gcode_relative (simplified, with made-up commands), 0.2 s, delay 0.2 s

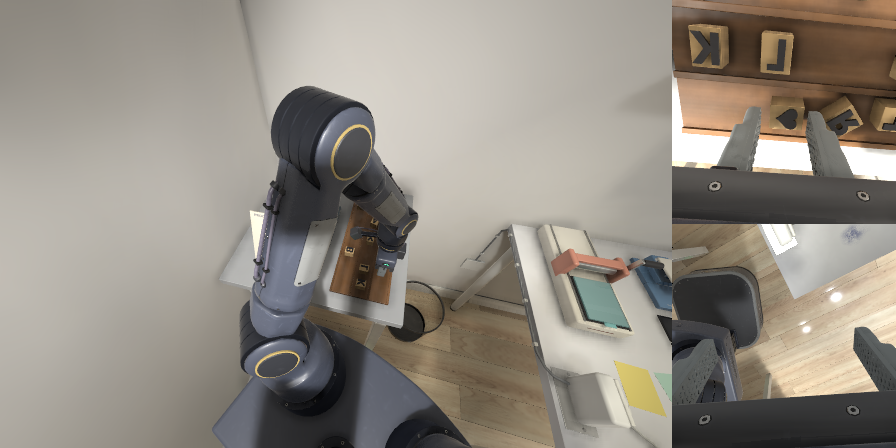R 296 -420 1234, 0 0 -100, 0 -100 0, 110. L 390 138 845, -1 0 -100, 93 38 -1, 36. Base. Head 36 52. Camera 33 43 1483, 50 36 -79, 59 -81 0

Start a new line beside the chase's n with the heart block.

T2 G91 G1 X0.0 Y0.3 Z-1.6
